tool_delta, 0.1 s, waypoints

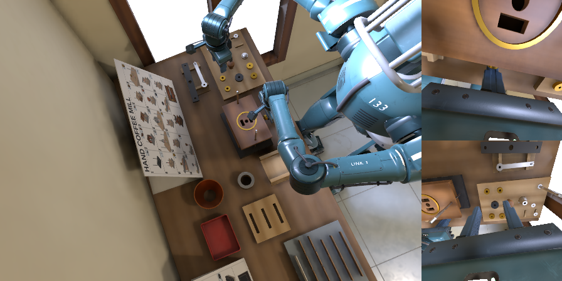R -64 1048 615, 0 100 0, -49 0 87, 44. L 110 1187 470, 0 100 0, -38 0 92, 0. Base. Camera 1241, -8 95 31, 100 9 0

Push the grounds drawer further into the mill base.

R500500499500500500500 L507500502501500501501 B501501500
